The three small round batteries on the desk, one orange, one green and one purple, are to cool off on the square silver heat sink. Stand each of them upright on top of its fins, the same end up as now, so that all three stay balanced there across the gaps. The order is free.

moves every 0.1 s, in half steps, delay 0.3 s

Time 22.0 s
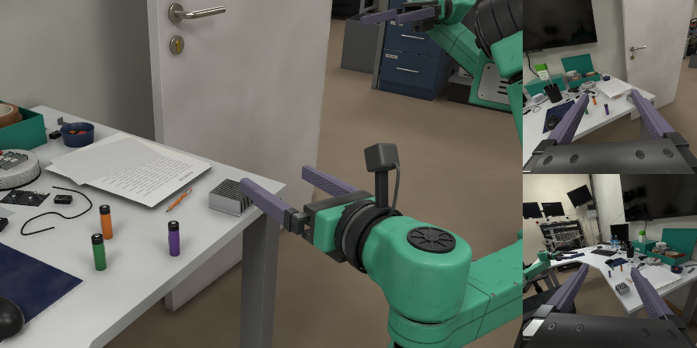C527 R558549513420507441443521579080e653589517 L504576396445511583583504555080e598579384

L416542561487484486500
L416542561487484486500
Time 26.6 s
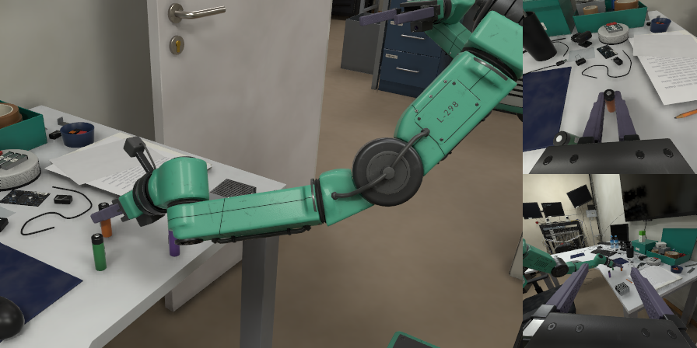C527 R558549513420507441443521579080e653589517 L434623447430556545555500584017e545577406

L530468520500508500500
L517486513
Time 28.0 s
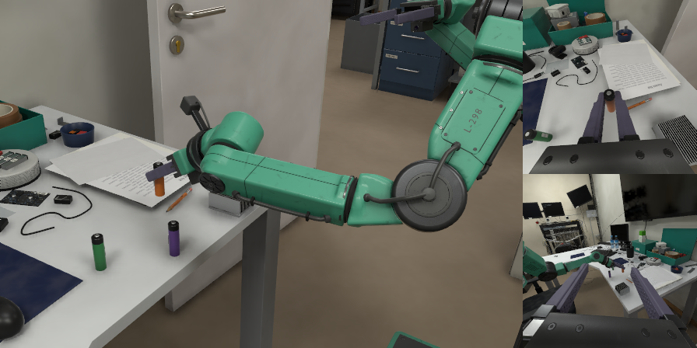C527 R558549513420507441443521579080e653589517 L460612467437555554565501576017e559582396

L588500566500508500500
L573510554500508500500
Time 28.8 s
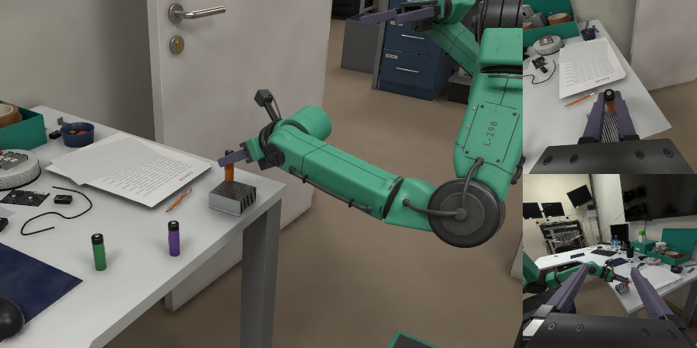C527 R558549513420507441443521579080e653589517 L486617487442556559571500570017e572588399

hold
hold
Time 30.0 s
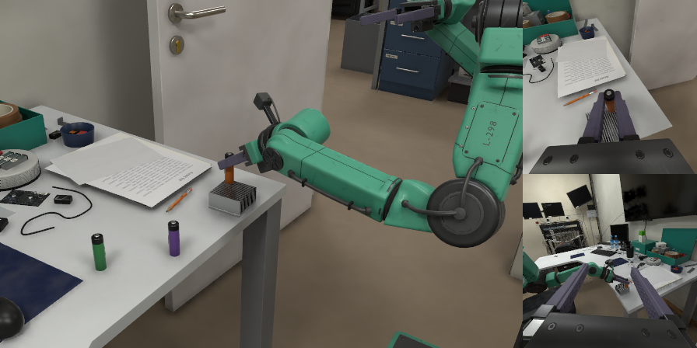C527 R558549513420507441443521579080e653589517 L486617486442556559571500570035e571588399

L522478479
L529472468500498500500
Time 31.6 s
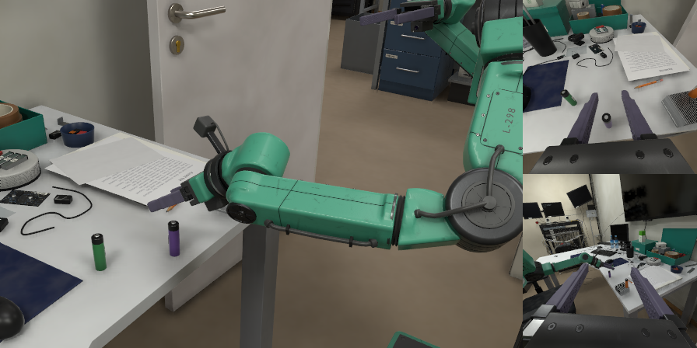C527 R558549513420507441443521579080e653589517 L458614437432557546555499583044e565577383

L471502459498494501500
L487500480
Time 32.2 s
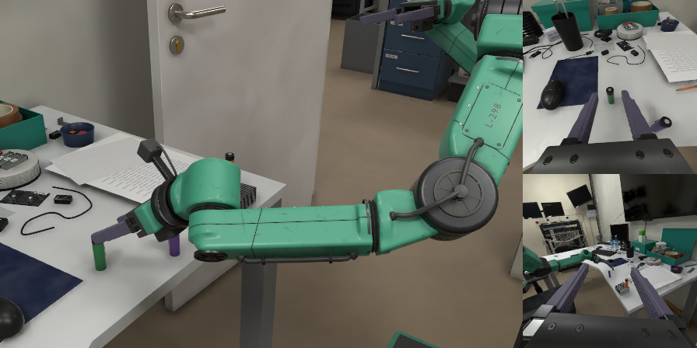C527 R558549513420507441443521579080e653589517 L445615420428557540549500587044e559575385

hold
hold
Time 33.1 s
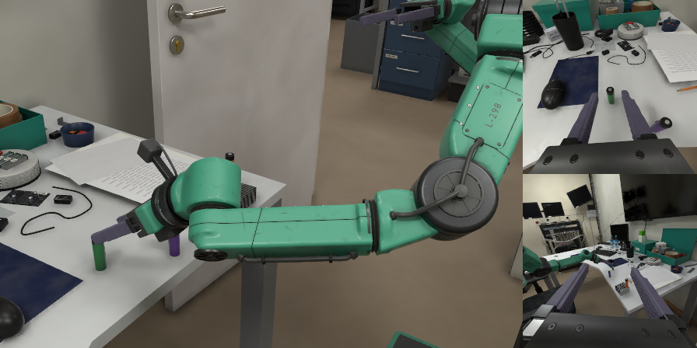C527 R558549513420507441443521579080e653589517 L445615420428557540548500587044e559575385

L473538516
L471544517
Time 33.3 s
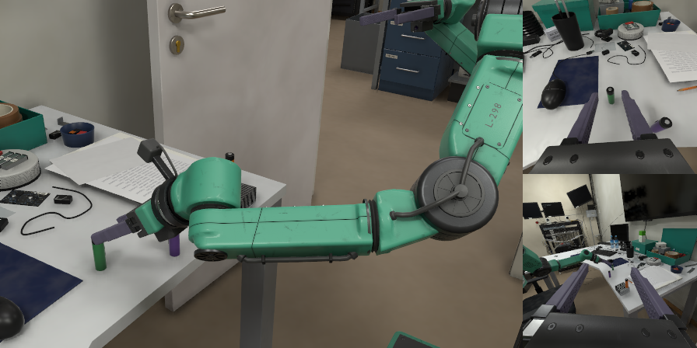C527 R558549513420507441443521579080e653589517 L444616420428557540549500587044e558575386

L478534515
L485520509
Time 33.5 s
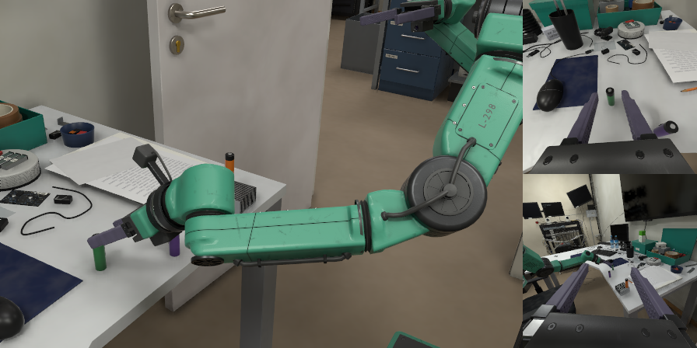C527 R558549513420507441443521580080e653589517 L441620422428557540549500587044e555576390

L495508505
hold
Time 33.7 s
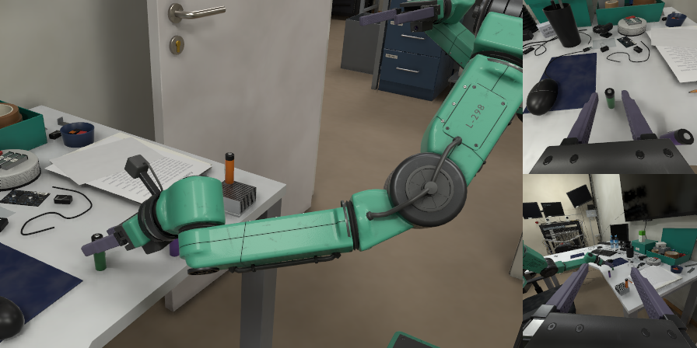C527 R558549513420507441443521580080e653589517 L438624424428557540549499587044e552577394

hold
L502498499499500502460
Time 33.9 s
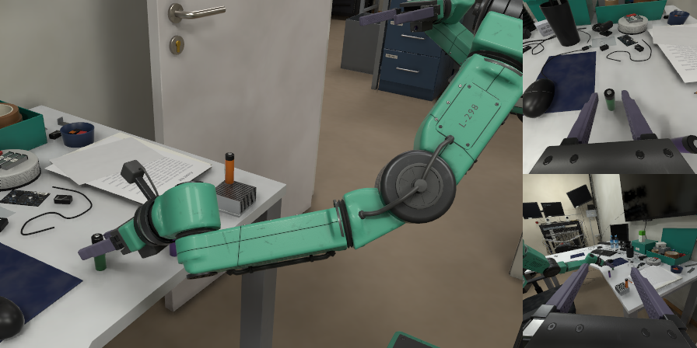C527 R558549513420507441443521579080e653589517 L437626425428557540549500587044e551577396

L502498501500500500460
L502498501500500500460
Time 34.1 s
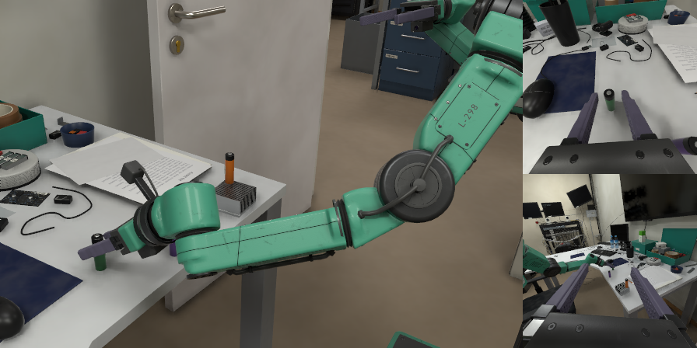C527 R558549513420507441443521579080e653589517 L437626425428557540549500587044e551577396

L502498501500500500483
L502494501
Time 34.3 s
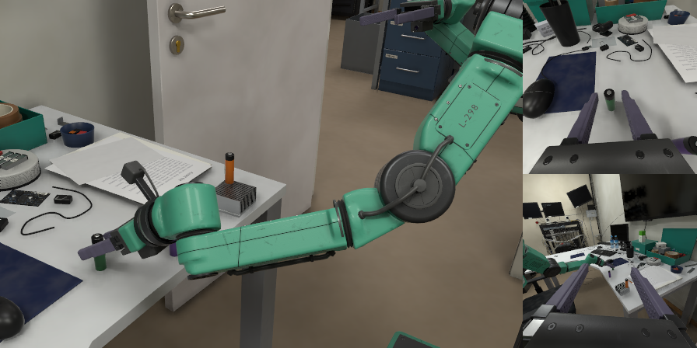C527 R558549513420507441443521579080e653589517 L437626425428557540549500587017e551577396

L502482501
L504466501
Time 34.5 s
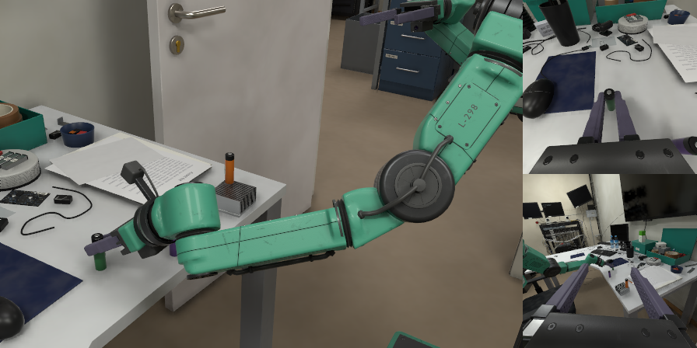C527 R558549513420507441443521579080e653589517 L437626425428557540549500587017e551577396

L513446512500508500500
L523436523500516500500
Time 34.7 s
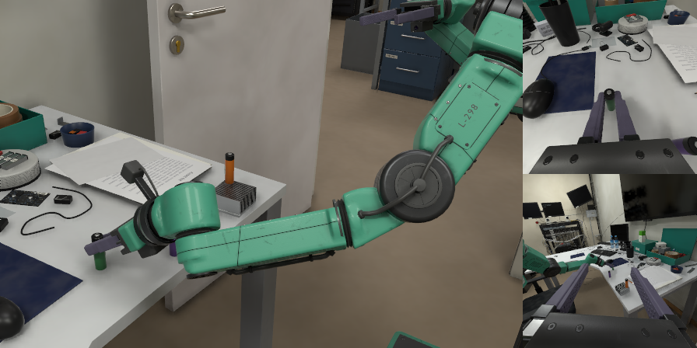C527 R558549513420507441443521579080e653589517 L437625425428557540549500587017e551577395

L526448527500516500500e509494482
L525468525500512500500e510500492
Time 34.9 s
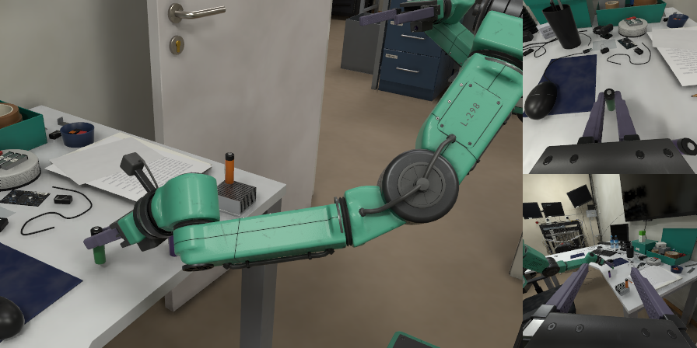C527 R558549513420507441443521579080e653589517 L438619425429557541550500587017e552576392

L516486517e507500496
L507494506
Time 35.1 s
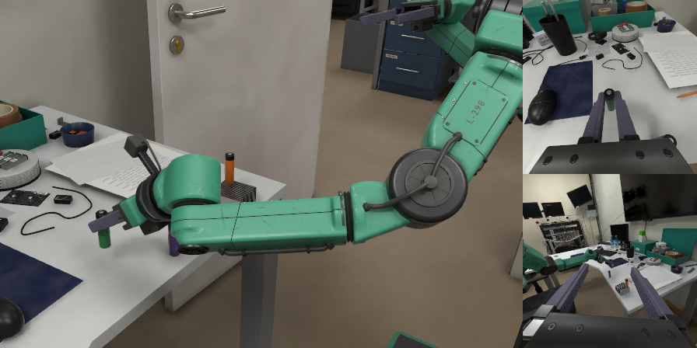C527 R558549513420507441443521579080e653589517 L441614428432557545555500583017e553575389

L502496501502502501500
hold
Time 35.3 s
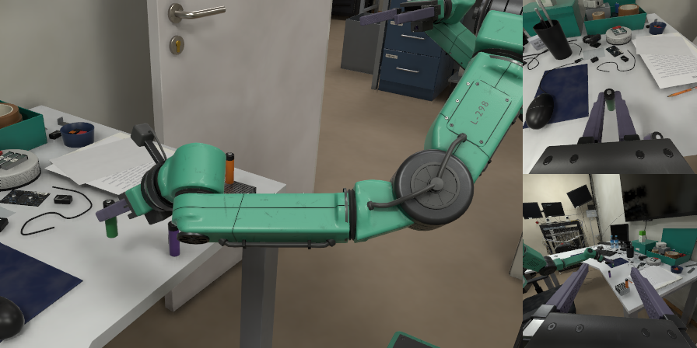C527 R558549513420507441443521579080e653589517 L443612430433557547557500582017e554575389

hold
L513498512
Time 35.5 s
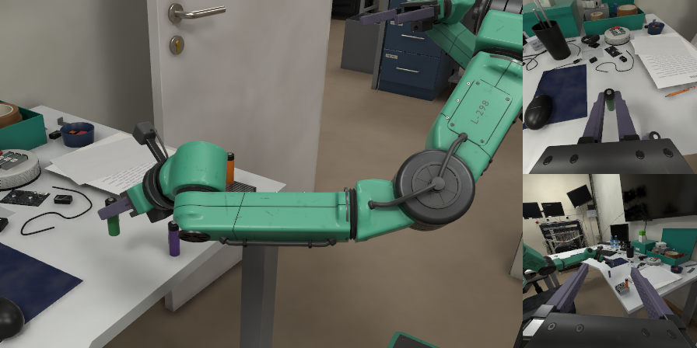C527 R558549513420507441443521579080e653589517 L443612430433557547558500582017e554575389

L528496528499502502500
L548496547499506502500
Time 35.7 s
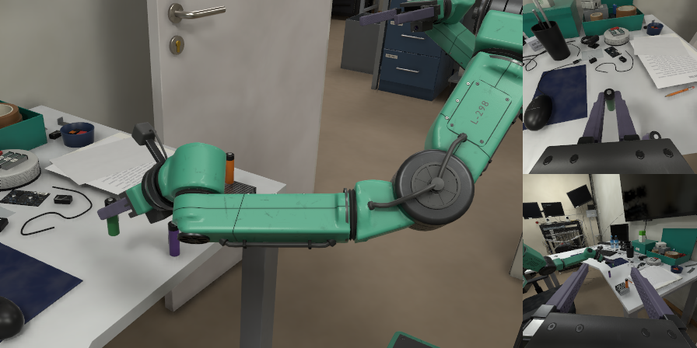C527 R558549513420507441443521579080e653589517 L442612430433557548558500582017e554575389

L561496566500510500500
L571496576500510500500
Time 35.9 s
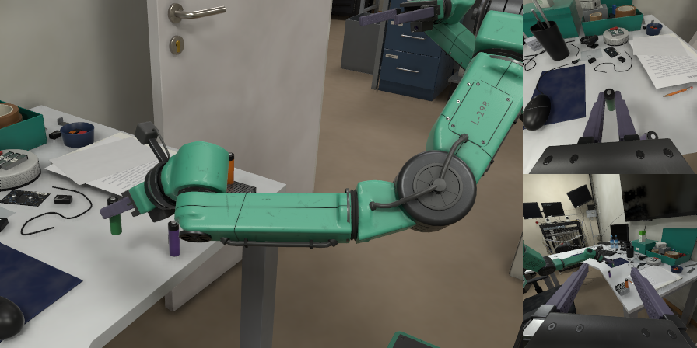C527 R558549513420507441443521579080e653589517 L445612433433557548558500581017e555575388

L576498580501510498500e531510492
L578498580501512498500e530512497
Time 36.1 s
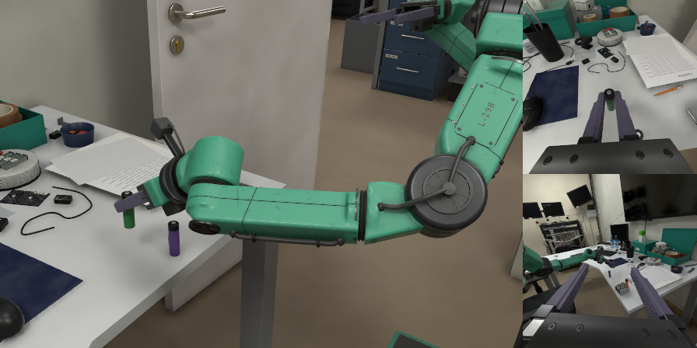C527 R558549513420507441443521579080e653589517 L451612439434557550560501580017e559576386

L578496582500512500500e526512503
L578496582500510500500e523514506
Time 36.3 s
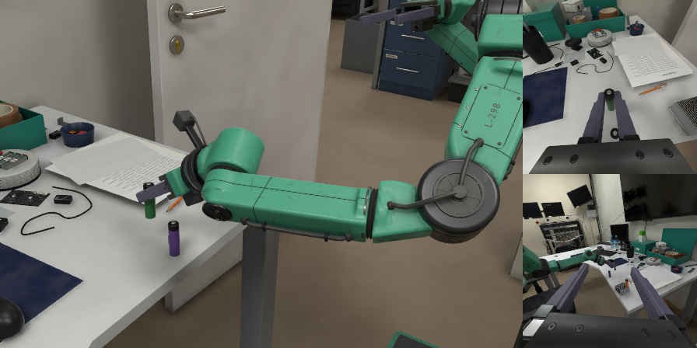C527 R558549513420507441443521579080e653589517 L459612448436557552563501578017e562577385

L576496580500510500500e522518512
L576498580500512500500e522520518
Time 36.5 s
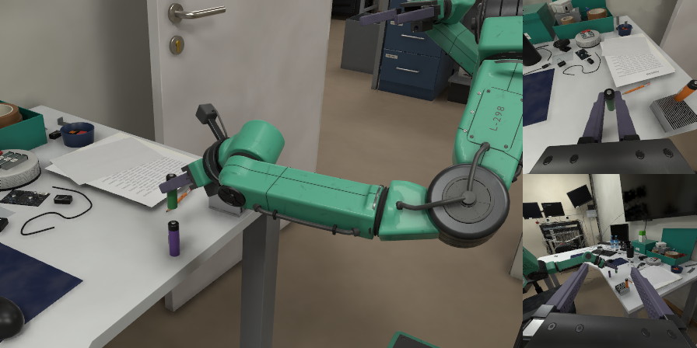C527 R558549513420507441443521579080e653589517 L467612456438557554566501575017e565578385

L573502577501510498500
L559512561502508499500
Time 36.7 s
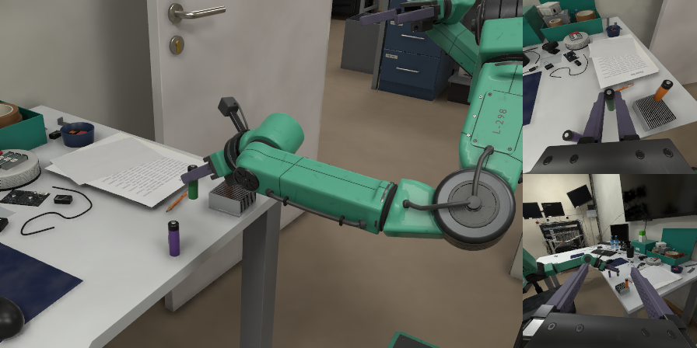C527 R558549513420507441443521579080e653589517 L475611465440557556568501573017e568580386

L541522542502506501500
L522524520
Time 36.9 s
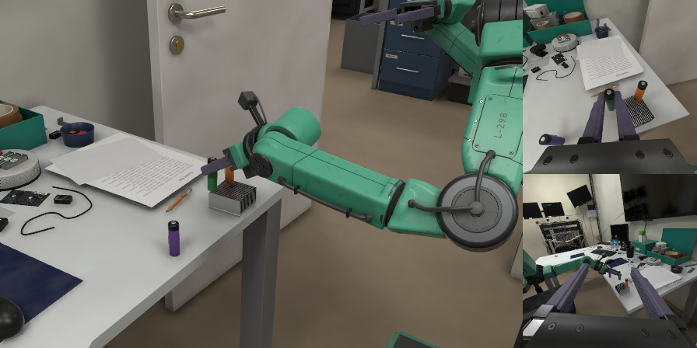C527 R558549513420507441443521579080e653589517 L483612473442557558571501570017e570582389

L509520504
L502510499
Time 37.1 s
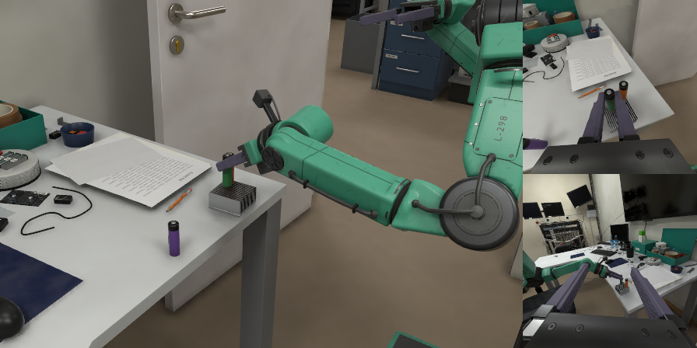C527 R558549513420507441443521579080e653589517 L488614478443557560573500569017e572584390

hold
L502500501498500499500
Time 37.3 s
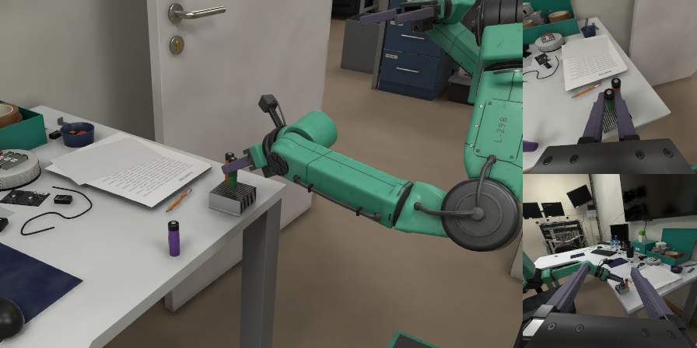C527 R558549513420507441443521579080e653589517 L489617479443557560573500568017e573584391

hold
hold
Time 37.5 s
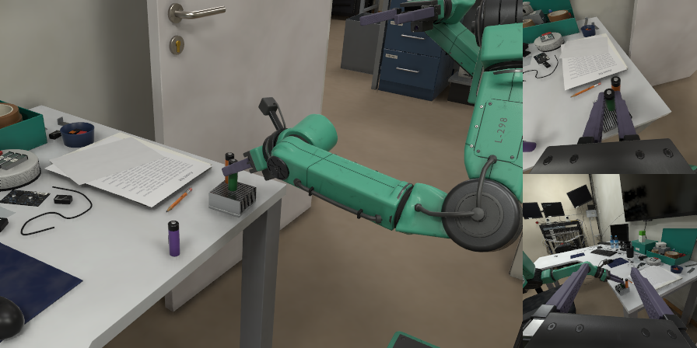C527 R558549513420507441443521579080e653589517 L489617479443556560573500568017e573584391

L501502498500500500519
hold
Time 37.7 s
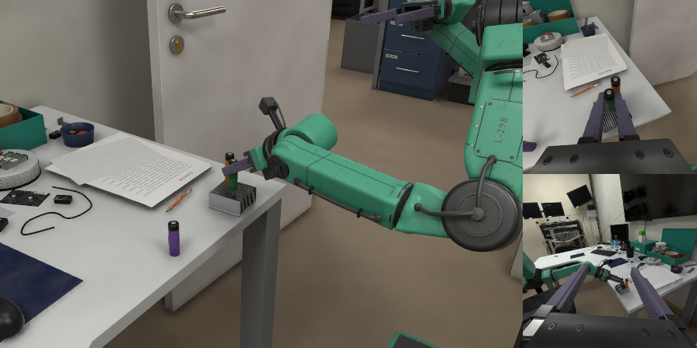C527 R558549513420507441443521579080e653589517 L489617479443557560573501569017e573584391

hold
hold
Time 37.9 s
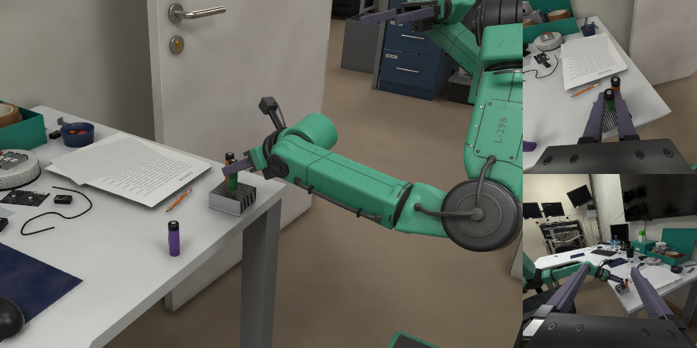C527 R558549513420507441443521579080e653589517 L489617479443557560573500569029e573584391

L502494499
L510488492
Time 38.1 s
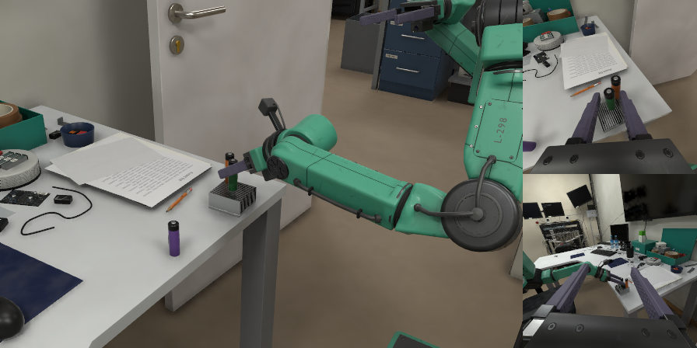C527 R558549513420507441443521579080e653589517 L488617479443557560573500568036e573584391

L517482482
L525474469500496500500
L526468457500492500508
